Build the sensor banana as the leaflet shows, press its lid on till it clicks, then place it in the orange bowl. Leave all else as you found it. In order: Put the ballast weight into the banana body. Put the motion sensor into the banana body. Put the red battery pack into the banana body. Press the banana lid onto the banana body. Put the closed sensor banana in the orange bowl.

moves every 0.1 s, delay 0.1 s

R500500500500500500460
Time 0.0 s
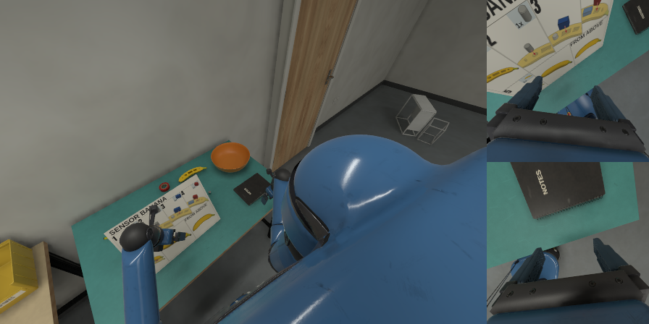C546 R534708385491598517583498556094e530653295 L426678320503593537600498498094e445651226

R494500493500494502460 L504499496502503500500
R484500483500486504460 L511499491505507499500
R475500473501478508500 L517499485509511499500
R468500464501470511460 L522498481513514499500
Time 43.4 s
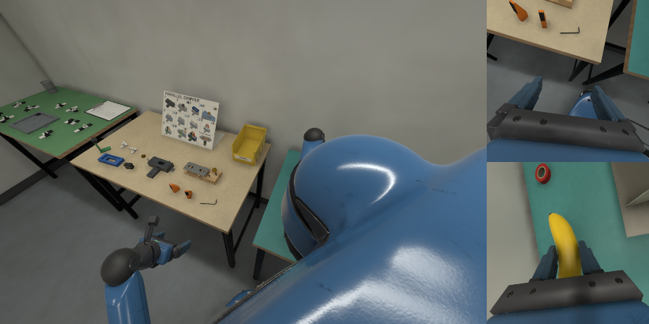C546 R595659404546587519459540418042e543642323 L438662311517582555596500471094e448654213

R472459489525508515500
R470461486524507517500
R470463484523506519500
R470464482522506519500
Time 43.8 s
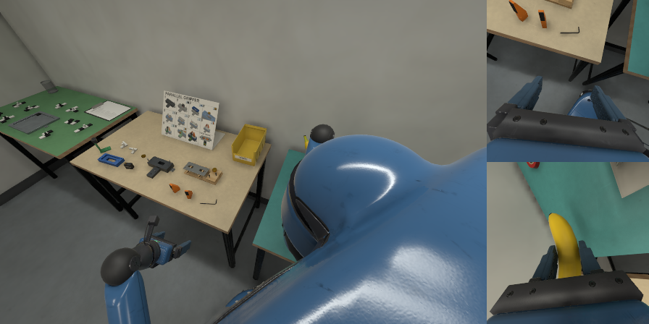C546 R582641398530583547439554442042e543646315 L438662311517582555596500470094e449654213

R473470483518505517500
R478477486514503514500
R486485491509501510500
R493492495505501506500
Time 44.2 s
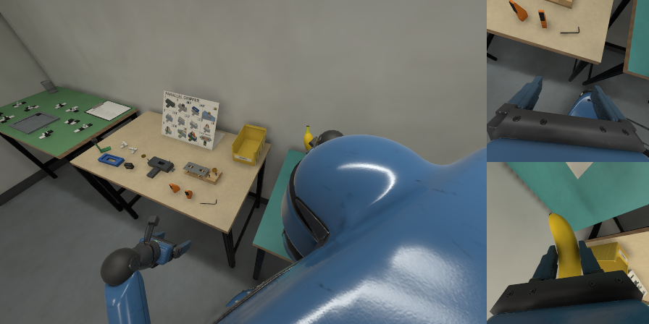C546 R571628391513574566423550460042e542649309 L438662311517582555596500470094e449654213

R497497498
R499499500501500500500
hold
hold
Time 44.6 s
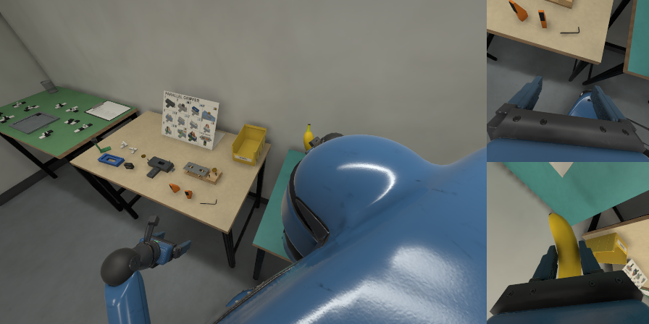C546 R570627390512573568422549461042e542649308 L438662311517582555596500470094e448654212

hold
B499498499
B496496498
B494493496
L502499500500499500500 B491490494
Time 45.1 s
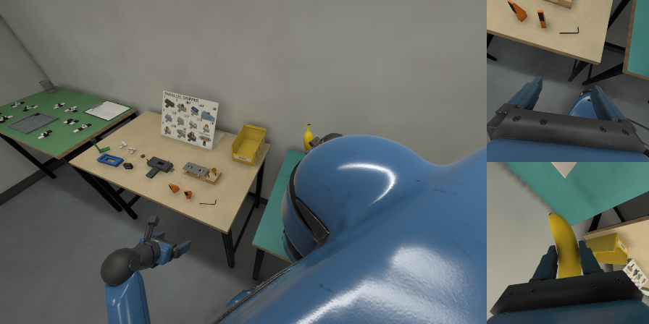C546 R570627390513573568422550461042e543649308 L438662311517582555596500470094e450654213

B489487493
L501499500500500500500 B486484492
B484482490
L501500500 B482479489
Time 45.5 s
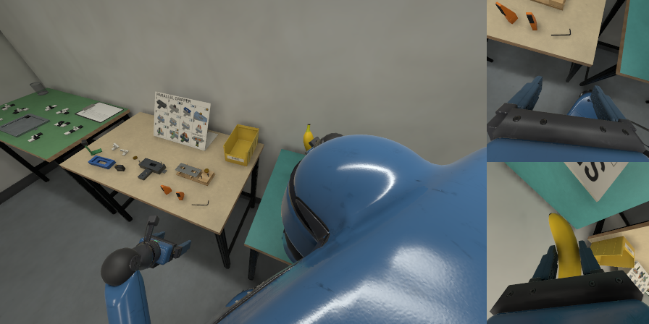C546 R570627390513573568422550461042e544649308 L438662311517582555596500471094e450654213

B481477488
B478475487
B476473485
B474470484
